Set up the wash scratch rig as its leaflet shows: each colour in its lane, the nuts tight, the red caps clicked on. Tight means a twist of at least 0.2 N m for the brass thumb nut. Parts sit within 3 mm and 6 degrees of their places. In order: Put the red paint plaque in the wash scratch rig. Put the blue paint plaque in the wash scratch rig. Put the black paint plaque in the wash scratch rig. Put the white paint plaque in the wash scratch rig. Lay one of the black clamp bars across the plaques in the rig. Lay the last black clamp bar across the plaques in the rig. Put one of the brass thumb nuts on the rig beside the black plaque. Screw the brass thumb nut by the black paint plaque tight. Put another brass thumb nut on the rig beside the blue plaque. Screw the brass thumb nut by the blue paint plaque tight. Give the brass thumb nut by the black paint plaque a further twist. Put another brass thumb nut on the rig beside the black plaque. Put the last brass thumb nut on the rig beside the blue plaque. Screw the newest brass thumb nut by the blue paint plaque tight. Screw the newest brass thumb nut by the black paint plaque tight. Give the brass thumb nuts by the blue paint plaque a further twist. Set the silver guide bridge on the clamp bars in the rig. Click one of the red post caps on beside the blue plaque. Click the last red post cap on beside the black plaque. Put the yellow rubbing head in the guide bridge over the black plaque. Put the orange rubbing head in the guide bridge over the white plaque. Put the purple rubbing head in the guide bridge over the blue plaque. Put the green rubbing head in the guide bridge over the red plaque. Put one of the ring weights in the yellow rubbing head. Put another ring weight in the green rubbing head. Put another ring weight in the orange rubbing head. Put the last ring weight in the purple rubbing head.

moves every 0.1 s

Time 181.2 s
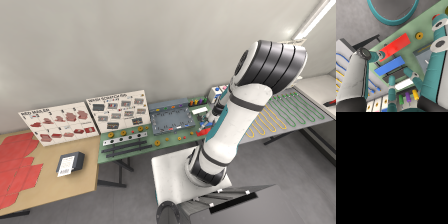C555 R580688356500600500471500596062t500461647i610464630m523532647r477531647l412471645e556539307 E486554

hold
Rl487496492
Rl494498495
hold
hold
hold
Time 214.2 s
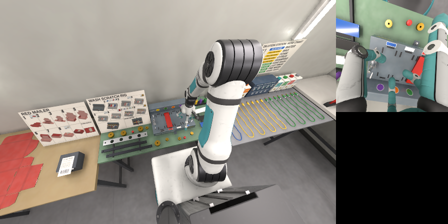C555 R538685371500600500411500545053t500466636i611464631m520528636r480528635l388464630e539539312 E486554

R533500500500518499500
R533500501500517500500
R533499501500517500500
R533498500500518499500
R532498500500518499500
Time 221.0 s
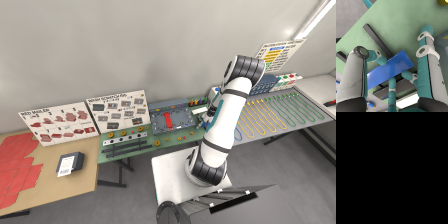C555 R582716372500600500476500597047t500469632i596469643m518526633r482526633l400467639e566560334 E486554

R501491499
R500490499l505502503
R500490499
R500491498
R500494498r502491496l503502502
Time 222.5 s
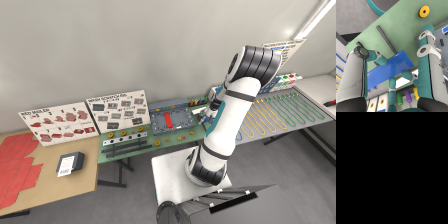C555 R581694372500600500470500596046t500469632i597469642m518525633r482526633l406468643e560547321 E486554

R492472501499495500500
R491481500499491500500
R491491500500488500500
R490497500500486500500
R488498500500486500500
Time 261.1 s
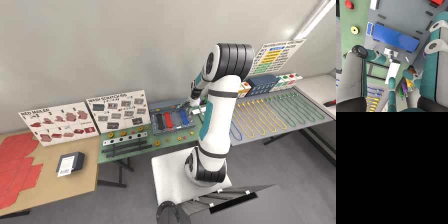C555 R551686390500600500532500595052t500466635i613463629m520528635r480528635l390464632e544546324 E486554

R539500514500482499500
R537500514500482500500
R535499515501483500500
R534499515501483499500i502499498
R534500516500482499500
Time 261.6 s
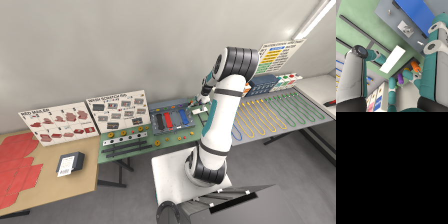C555 R570686399500600500498500600052t500466635i612464630m520528635r480528635l390464632e553551328 E486554

R533504516500482500500
R528514518501483500500i501500499
R521524519501484499500
R514533519500487499500
R508538516500491500500
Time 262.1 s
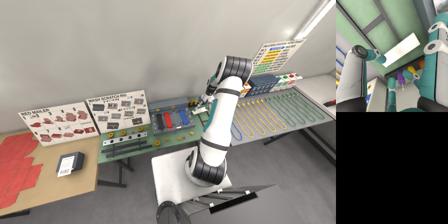C555 R582699409500600499470501595052t500466635i611464631m520528635r480528635l390464632e560563338 E486554

R503536508501495500500i502499498
R499529502
R498519499
R499512499i500500499
R500506499
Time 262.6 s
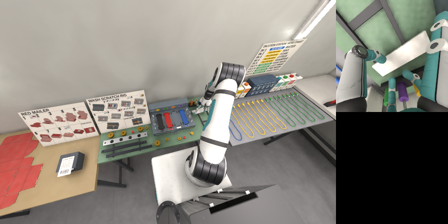C555 R582711411500600500467500594052t500466635i612463630m520528635r480528635l390464632e562573345 E486554

hold
hold
Ri501500500
Ri500500501
Ri500500501
R499499499
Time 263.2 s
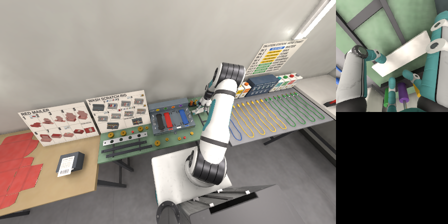C555 R582712411500600500467500594052t500466635i613463629m520528635r480528635l390464632e562573345 E486554

hold
hold
Ri501500499
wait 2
R500500499i502499498
R500502498
R500503497
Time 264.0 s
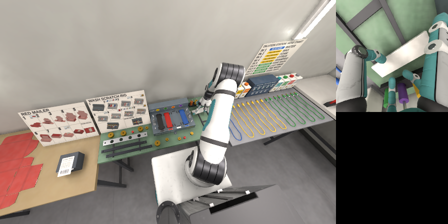C555 R582712411500600500467500594052t500466635i612464630m520528635r480528635l390464632e562573345 E486554

R500504497i501500499
R500504498
R499505499
R499504499
R499504499
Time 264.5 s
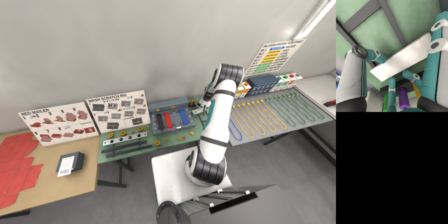C555 R582715410500600500467500594052t500466635i613464629m520528635r480528635l390464632e562575346 E486554

R500502500
hold
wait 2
Rt500501499m500499500r500499500l497499497
R500500499t500503498i498500502m498497499r502497499l498499498
Rt500501498i499500500m499499498r501499498l497499497
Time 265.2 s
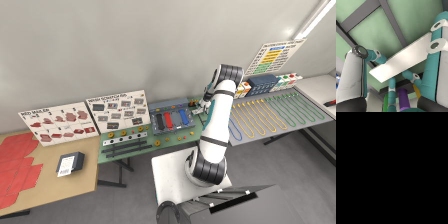C555 R582716410500600500467500594050t500468634i613463629m519527635r481527634l391464632e563576347 E486554

R500500499t500502499m499499499r501499499
R500500499t500505498i498501502m498497498r502497498l499500499
R500501499t500508497i496501503m496494498r504494498l503501502
R500501499t500506497i495502504m497495498r503495498l505502504
R500502499i494502505l506502504
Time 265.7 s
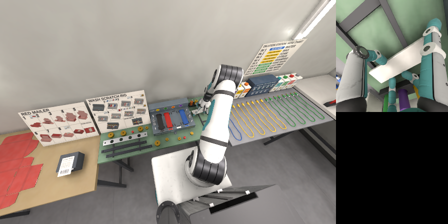C555 R582716410500600500467500594047t500469633i603466637m518526634r482526633l397467638e563576347 E486554

Ri496501503l503501502
R500499499t500503499m499497499r501497499l501500501
Rt500502499i498501501m500497499r500497499
hold
Rt500503499i498501502m501497499
Ri496502503r500497499
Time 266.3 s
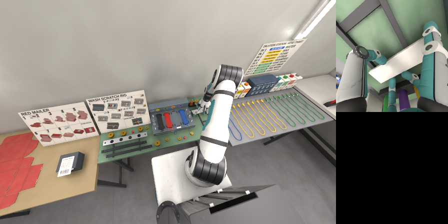C555 R582716410500600500467500594047t500468633i600467639m518526634r482526633l401468640e563576347 E486554

hold
Ri498501501
Rt500506498i501500500m499495498r501496498l498500499
Rt500508496i500501500m498493497r503494497l499500499
Ri498501501
Rt500508495m498492496r503493496
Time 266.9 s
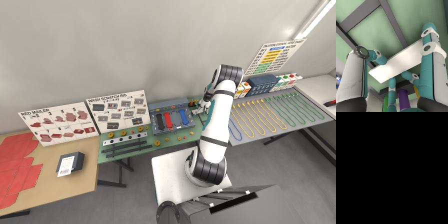C555 R582716410500600500467500594047t500469633i598468641m518526634r482525633l400468640e563576347 E486554

Ri497502502l503501502
Ri496502502l505501503
R500499499
R501498498
R501496498i496502502l502501501
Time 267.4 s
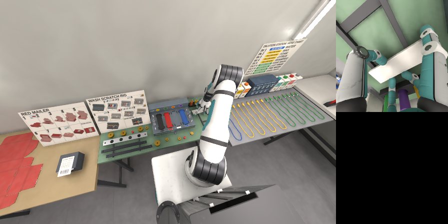C555 R582716410500600500467500594046t500469632i594468642m518526633r482525633l404469642e563576347 E486554

R500494499i495502503l502501501
R499491500
R498489500i496502502m499491496l502501501
R499487500
R500487499
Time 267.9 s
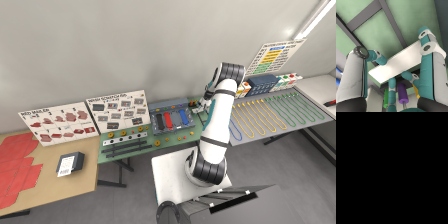C555 R582711410500600500467500594046t500469632i591469644m518526633r482525633l407470644e562573345 E486554

R500491499i498502501r502493496l502501501
hold
hold
R500498499l502500501
hold
R500495499
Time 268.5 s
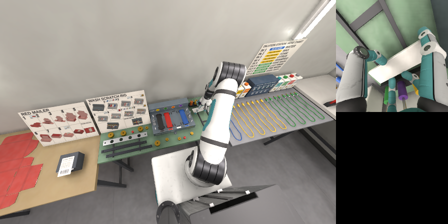C555 R582710410500600500467500594046t500469632i590469644m518526633r482525633l409471645e562572344 E486554

R500490499
R500482498500501500500m500490495
R500476496
R500470496500502500500
R499465495500502500500
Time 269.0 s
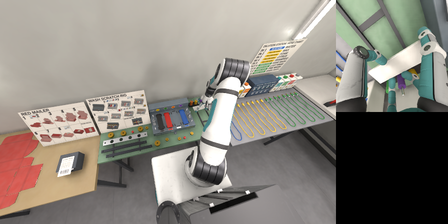C555 R582700409500600500469500595046t500469632i590469644m518526633r482525633l410470645e561565340 E486554

R496465493499503500500
R492469491499504500500
R489477489500507500500
R487487487500511500500
R485494486500514500500
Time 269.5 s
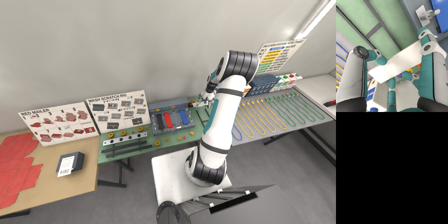C555 R578686405500600500480500598046t500469632i590469644m518526633r482525633l410470645e557555332 E486554

R483497486500514500500
R482498485500514501500m501490496r501493497
R483499484499514501500
R483499484499514500500
R483499485500513500500
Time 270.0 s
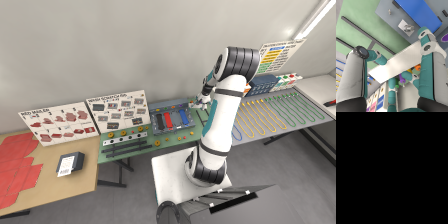C555 R568685397500600500507500600046t500469632i590469644m518526633r482525633l410470645e552550327 E486554

R483498485500513500500
R483498485500514500500
R483498483500514501500
R483499483500514501500
R482499483500514500500
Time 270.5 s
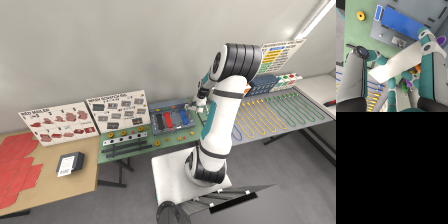C555 R560685389500600500530500595046t500469632i590469644m518526633r482525633l410470645e548546322 E486554

R482499484500514500500m502490496
R482500485500513500500
R482500487500513501500
R482500489500514501500
R482500491500514500500
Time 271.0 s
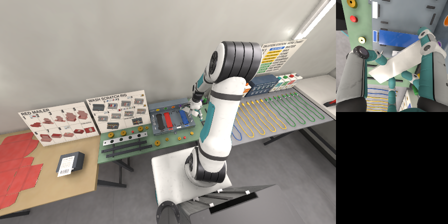C555 R549685381500600500556500583046t500469632i590469644m518526633r482525633l410470645e544543319 E486554

R482500493500514500500
R482501494500514501500
R482501495500513501500
R482500496500513500500
R482500495500514500500
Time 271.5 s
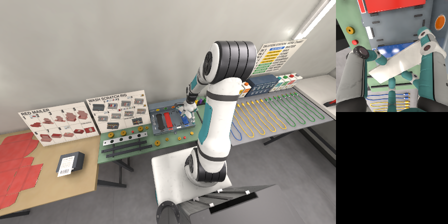C555 R539686379500600500576500565046t500469632i590469644m518526633r482525633l410470645e539542317 E486554

R483500494500514500500
R483500493500514501500
R483500493500514501500
R484500494500514500500
R484500495500513500500
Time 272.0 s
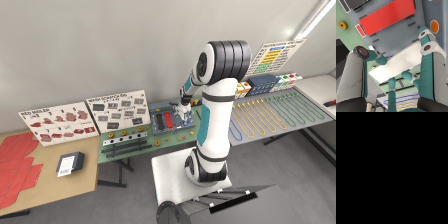C555 R529687376500600500590500543046t500469632i590469644m518526633r482525633l410470645e536541316 E486554

R484504496500512500500
R484510495500512501500r500494498
R486520496500509501500
R490529498500505500500
R495530500501503500500
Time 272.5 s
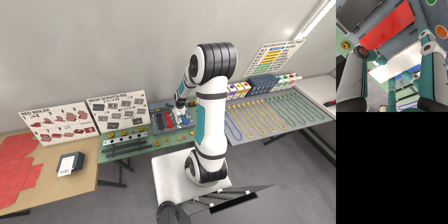C555 R521695374500600499597500525046t500469632i590469644m518526633r482525633l410470645e531546323 E486554

R499524500
R501516500
R501510499
R501505499
R501501499
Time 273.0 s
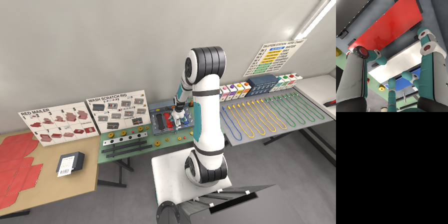C555 R521704374500600500597500524046t500469632i590469644m518526633r482525633l410470645e530551329 E486554

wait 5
R502499500
hold
hold
hold
Ri506498496m502492497l497499498
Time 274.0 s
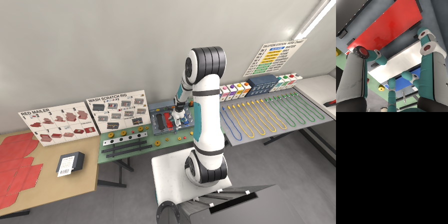C555 R521704374500600500597500524046t500469632i590469644m518526633r482525633l410470645e530551329 E486554

Ri508498496l495499497
Rl494498497
Ri508499495r500493497l494498496
Ri507499495l494498496
Ri507499495m500493497
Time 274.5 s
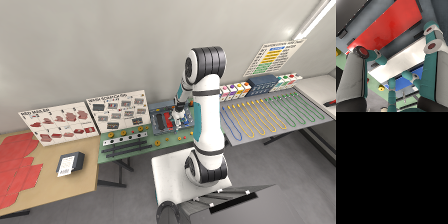C555 R521704374500600500597500524047t500469632i600466638m519525633r482525633l403468641e530551329 E486554

Ri507498495l494498496
Rt500509495i506497495l494498496
hold
hold
R501500499
